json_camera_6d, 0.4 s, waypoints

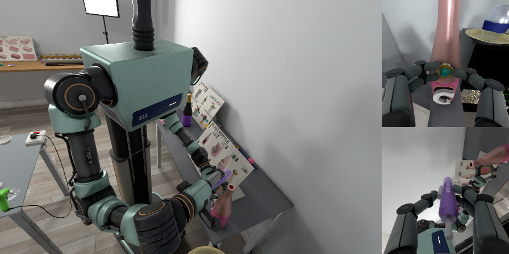R 74 153 497, 57 -11 82, -46 78 42, 26, tips 0 -22 146, 12 20 147, -12 22 147. L 138 330 814, 39 76 -52, -90 19 -40, 21, tips 0 21 129, 12 -18 131, -12 -18 131. Base. Camera 899, 10 -79 -60
{"right": {"position": [0.074, 0.153, 0.497], "rotation": [0.682, 0.616, -0.394, -0.459, 0.780, 0.425], "gripper": 0.026, "thumb": [0.000, -0.022, 0.146], "index": [0.012, 0.020, 0.147], "middle": [-0.012, 0.022, 0.147]}, "left": {"position": [0.138, 0.330, 0.814], "rotation": [0.204, -0.627, -0.752, -0.897, 0.188, -0.399], "gripper": 0.021, "thumb": [0.000, 0.021, 0.129], "index": [0.012, -0.018, 0.131], "middle": [-0.012, -0.018, 0.131]}, "base": [0.000, 0.000, 0.000]}

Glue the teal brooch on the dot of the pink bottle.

{"right": {"position": [0.074, 0.153, 0.497], "rotation": [0.682, 0.616, -0.394, -0.459, 0.780, 0.424], "gripper": 0.011, "thumb": [0.000, -0.017, 0.145], "index": [0.012, 0.016, 0.146], "middle": [-0.012, 0.016, 0.145]}, "left": {"position": [0.138, 0.330, 0.814], "rotation": [0.201, -0.633, -0.748, -0.894, 0.194, -0.405], "gripper": 0.027, "thumb": [0.000, 0.024, 0.130], "index": [0.012, -0.021, 0.131], "middle": [-0.012, -0.021, 0.131]}, "base": [0.000, 0.000, 0.000]}
